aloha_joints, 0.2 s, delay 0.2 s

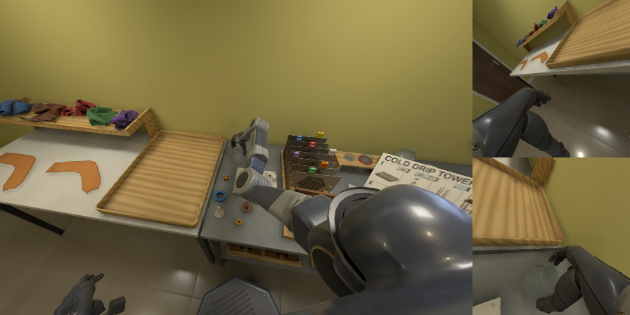R joints 1 58 50 43 -12 -66 -53, 682 -332 80, -1 0 -100, 97 24 -1, 75, tips 15 2 124, 24 91 125, 6 92 125, -10 40 66, -21 39 60. L joints 69 -40 -16 133 21 -62 -48, 298 296 79, 12 4 -99, -95 -28 -13, 96, tips 15 12 123, 21 -106 124, 4 -106 125, -13 -107 122, -28 -104 102. Torso joints 583. Base. Head -26 46. Camera 106 -36 686, 63 -30 -72, -44 -90 0
[1.211, -0.696, -0.280, 2.330, 0.374, -1.085, -0.837, 1.00, 0.015, 0.012, 0.123, 0.021, -0.106, 0.124, 0.004, -0.106, 0.125, -0.013, -0.107, 0.122, -0.028, -0.104, 0.102, 0.024, 1.021, 0.865, 0.752, -0.206, -1.145, -0.926, 0.78, 0.015, 0.002, 0.124, 0.024, 0.091, 0.125, 0.006, 0.092, 0.125, -0.010, 0.040, 0.066, -0.021, 0.039, 0.060, 0.583, 0.000, 0.000, 0.000, -0.450, 0.798]

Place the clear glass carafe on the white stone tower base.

[1.211, -0.696, -0.280, 2.330, 0.374, -1.085, -0.837, 1.00, 0.015, 0.012, 0.123, 0.021, -0.106, 0.124, 0.004, -0.106, 0.125, -0.013, -0.107, 0.122, -0.028, -0.104, 0.102, 0.023, 1.021, 0.865, 0.754, -0.206, -1.145, -0.925, 0.66, 0.015, 0.008, 0.124, 0.024, 0.085, 0.125, 0.006, 0.086, 0.125, -0.010, 0.040, 0.065, -0.021, 0.039, 0.060, 0.583, 0.000, 0.000, 0.000, -0.449, 0.798]
